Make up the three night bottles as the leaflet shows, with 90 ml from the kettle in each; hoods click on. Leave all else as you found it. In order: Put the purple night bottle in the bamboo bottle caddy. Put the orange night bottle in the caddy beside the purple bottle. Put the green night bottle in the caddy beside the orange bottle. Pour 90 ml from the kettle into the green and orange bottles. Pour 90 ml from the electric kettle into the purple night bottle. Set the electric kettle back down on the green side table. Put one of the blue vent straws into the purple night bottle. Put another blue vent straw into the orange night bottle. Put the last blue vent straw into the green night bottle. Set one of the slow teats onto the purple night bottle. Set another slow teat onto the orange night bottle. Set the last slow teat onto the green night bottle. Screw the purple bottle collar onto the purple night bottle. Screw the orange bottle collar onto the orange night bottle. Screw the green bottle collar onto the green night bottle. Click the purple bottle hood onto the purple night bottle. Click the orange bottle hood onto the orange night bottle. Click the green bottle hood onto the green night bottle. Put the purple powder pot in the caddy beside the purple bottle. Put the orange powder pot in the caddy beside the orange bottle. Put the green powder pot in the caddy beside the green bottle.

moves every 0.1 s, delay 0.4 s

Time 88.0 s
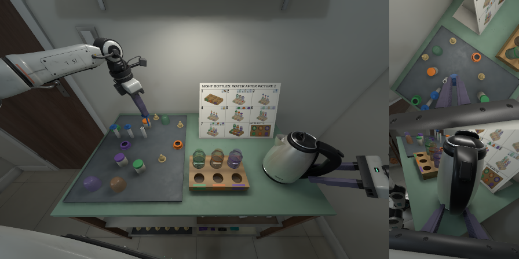C544 R620618314440568541556500583055e639542221 L449589371512598513570501429012e399526300 E512544

R506493496 L548495480
L548495480
L548496480500501500500
L548496480
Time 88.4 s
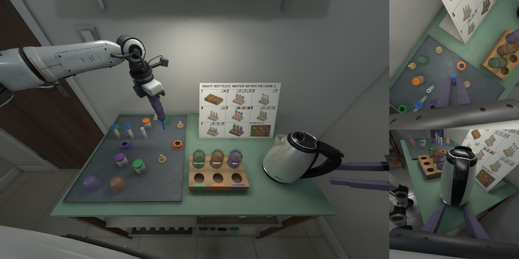C544 R628608308440568541556500583055e640539215 L470587362512599512569500428012e406522304 E512544

L548496481500501499500
L547496481e535492507
L547497480
L548497480500501500500
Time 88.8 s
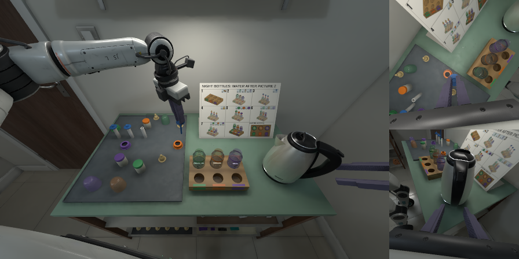C544 R630607307440568541556500583055e640539214 L492585353512599512569501427012e418519309 E512544

L549498480
L548499480500501499500
L545500481500501499500
L542501483
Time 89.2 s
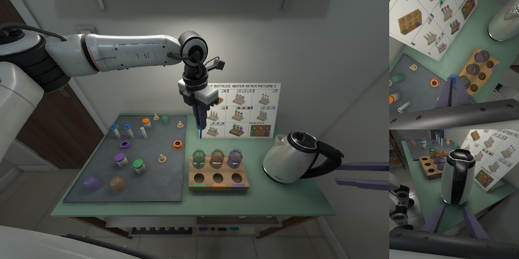C544 R629607307440568541556500583055e640539214 L510583345512599512568500427012e433516312 E512544

L538503485
L531503487
L517502493
L505500498
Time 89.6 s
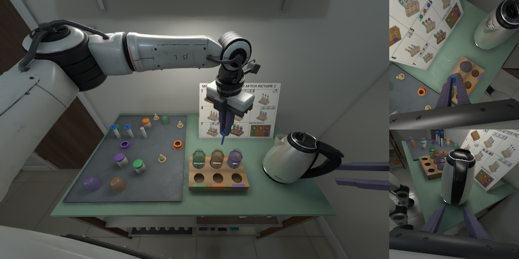C544 R629607307440568541556500583055e640539214 L534583335512599512567500426012e452516312 E512544

R500500500
hold
hold
hold
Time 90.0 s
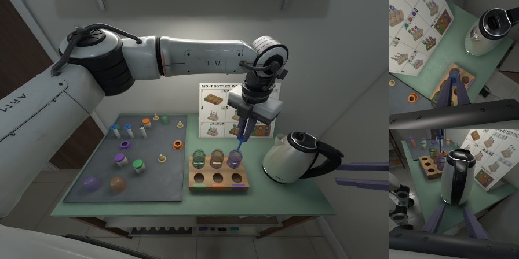C544 R629607307440568541556500583055e640539215 L547584330512599512567500426012e465517310 E512544

L500507501
L501515501
L501524501
L500531500
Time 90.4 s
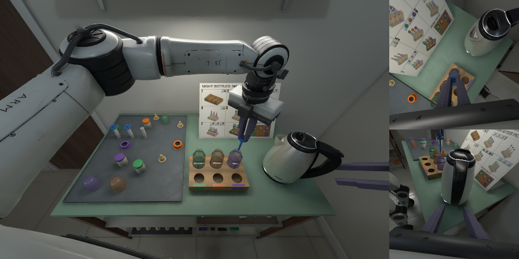C544 R630607307440568541556500583055e640539214 L548584330513598512567500426012e465516310 E512544

L500533500
L500531500
L500524500
L500515500
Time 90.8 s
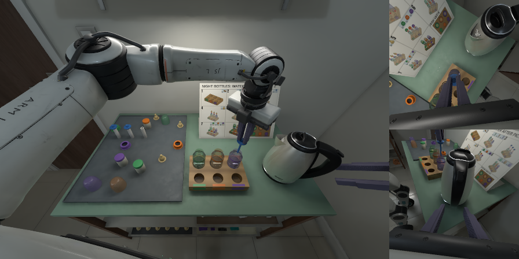C544 R630607307440568541556500583055e640539214 L548588330513598512567500426012e465520311 E512544

L499507500
L500502500
hold
hold
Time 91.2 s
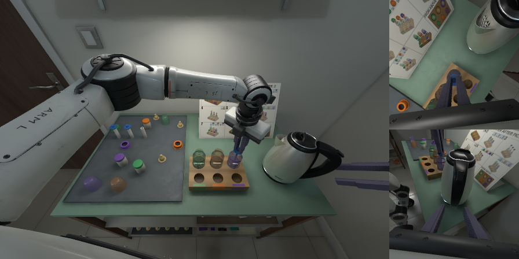C544 R630607307440568541556500583055e640539214 L548603330513598512567500426012e465526311 E512544

L500501500500500500520
hold
hold
hold
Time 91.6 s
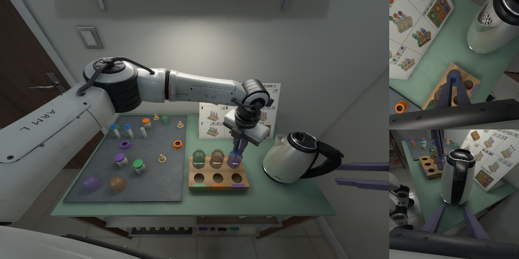C544 R630607307440568541556500583055e640539215 L548605330513598512567500426012e465527312 E512544

hold
hold
L499494500
L498484500
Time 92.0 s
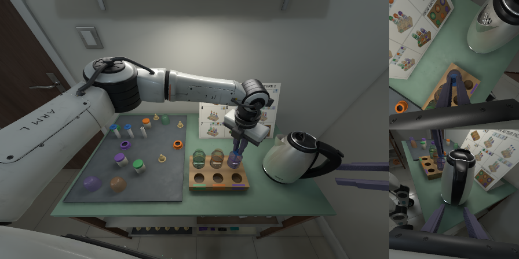C544 R630607307440568541556500583055e640539215 L548605330513598512567500426020e465527312 E512544

L491481502
L480488505
L469494510
L459497515e462493505
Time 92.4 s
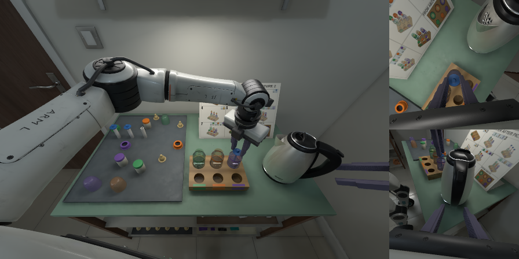C544 R630607307440568541556500583055e640539214 L548605330513598512567500426032e465527312 E512544

L453498517500499500500
L450499517500498501500
L450501517499498501500
L451501517499498500500
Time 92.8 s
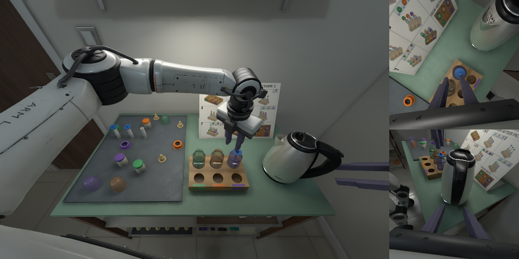C544 R630607307440568541556500583055e640539215 L541598332513598512567500426032e456523313 E512544

L451501517500498500500
L451501517500498501500
L451502517500498501500
L451502517500497501500
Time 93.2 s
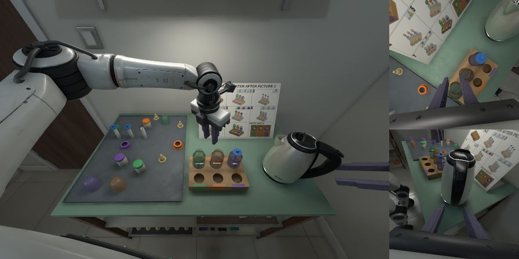C544 R630607307440568541556500583055e640539215 L517598340513598512569500427032e436522314 E512544

L451502518e469501487
L452502518499498500500e471501486
L452502517500497500500
L451502517
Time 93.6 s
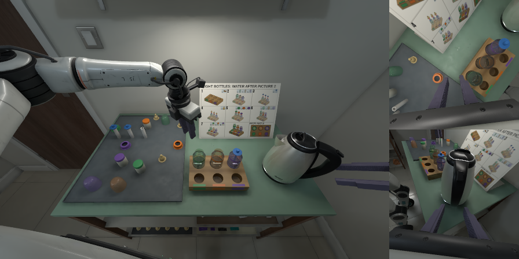C544 R630607307440568541556500583055e640539215 L495598348513598513571500429032e418524310 E512544

L451502517500498501500
L451502518500497501500
L451503517
L451503517500498500500
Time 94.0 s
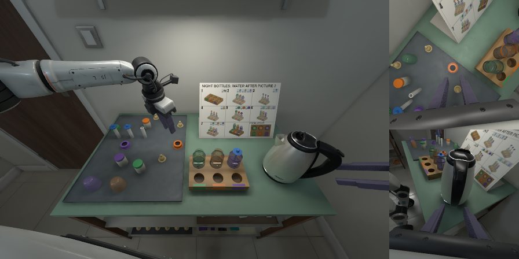C544 R630607307440568541556500583055e640539214 L474599355512598513574500432032e404524303 E512544

L452503517500497500500
L452503518e492500493
L453504517500498501500
L455504516
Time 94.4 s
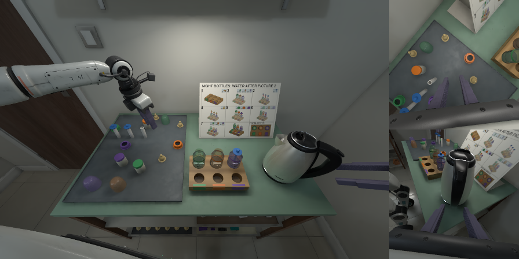C544 R630607307440568541556500583055e640539214 L451600363511598513575500434032e395527297 E512544

L460505515500498500500
L465504513
L475503509
L489502504
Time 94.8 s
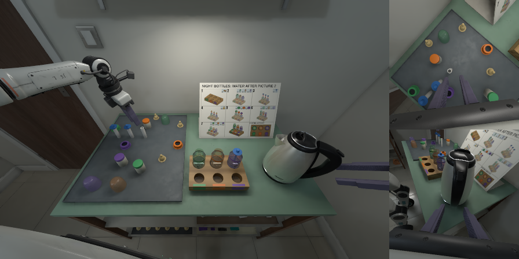C544 R630607307440568541556500583055e640539214 L430601370511599513578500437032e391528294 E512544

L498501501501500501500
hold
hold
L501508500
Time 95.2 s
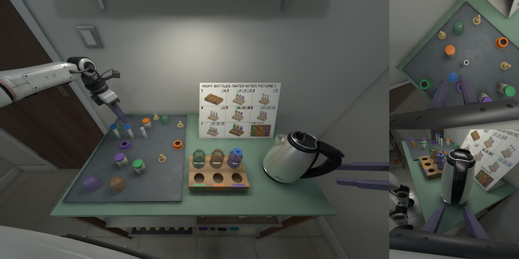C544 R630607307440568541556500583055e640539214 L414603376511598513579499438032e391530294 E512544

L501515501
L501517502
L501515501
L501513501
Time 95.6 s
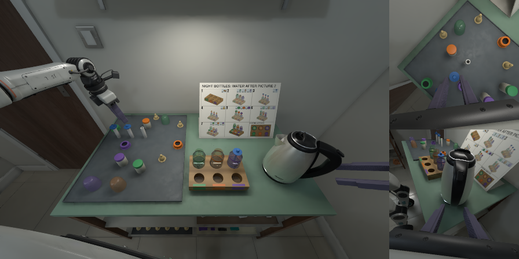C544 R630607307440568541556500583055e640539214 L414603376511598514579500438032e391531294 E512544

L500511501
L500507500
hold
hold
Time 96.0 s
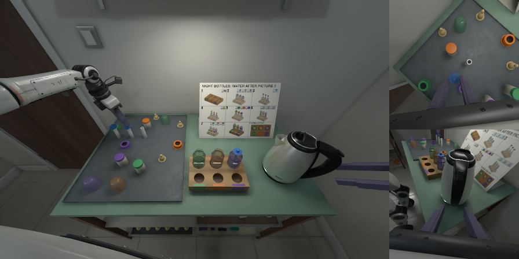C544 R630607307440568541556500583055e640539214 L414610377511598514579500438032e392533294 E512544

hold
L500499501500500500478
hold
L500500500
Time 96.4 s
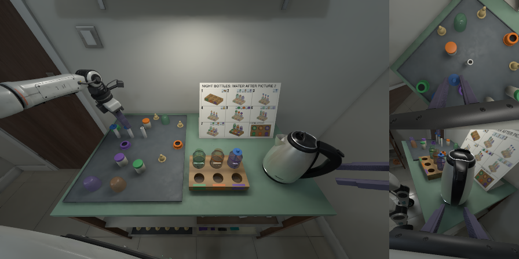C544 R630607307440568541556500583055e640539214 L414613377511598514579500438032e392534295 E512544

hold
hold
hold
hold
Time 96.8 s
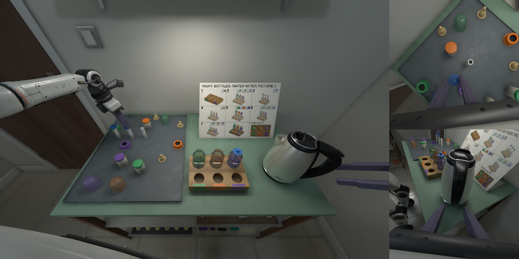C544 R630607307440568541556500583055e640539214 L414613377511598514579500438032e392534295 E512544

L500500500500500500497
L500492500
L500477500
L501464500
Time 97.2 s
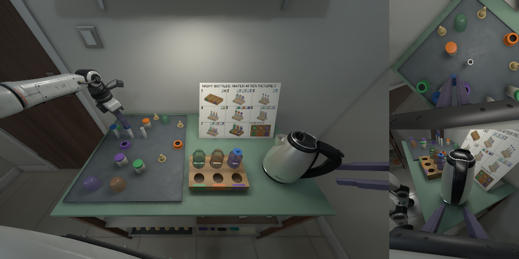C544 R630607307440568541556500583055e640539214 L414613377511598514579500438012e392534295 E512544

L501459500
L502464499
L506474497
L517483493e500490499
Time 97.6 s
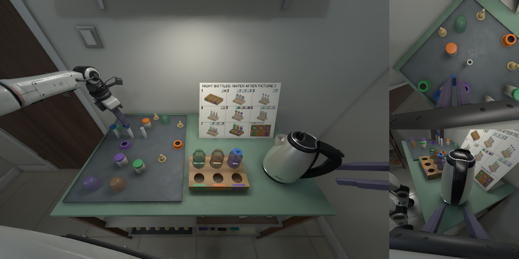C544 R630607307440568541556500583055e640539214 L414608377511598514579500438012e391533294 E512544

L530488488e499491498
L540491483e500492499
L545493481
L547494480499501500500
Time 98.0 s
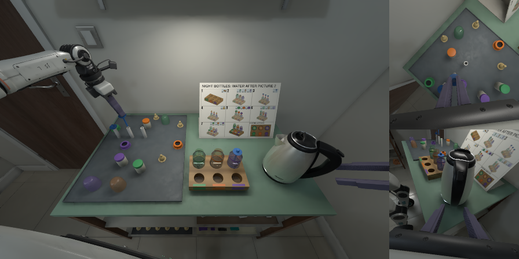C544 R630607307440568541556500583055e640539214 L416593376511598514579500438012e391528294 E512544

L548494479
L548494480500501499500
L547495480500502499500
L548496480
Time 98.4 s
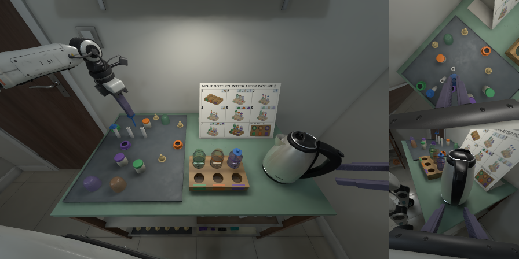C544 R630607307440568541556500583055e640539215 L432589370510598514579501438012e391524293 E512544

L548496480
L548495480499501499500e520490512
L548495480
L547496480500501500500
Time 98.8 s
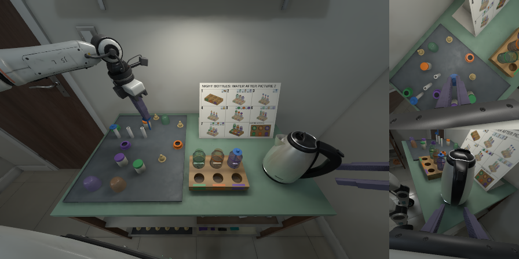C544 R630607307440568541556500583055e640539214 L454586361511598514577501437012e395522296 E512544

L548497479500502500500
L548497480
L548497480500501499500
L548497480500501499500e536491510
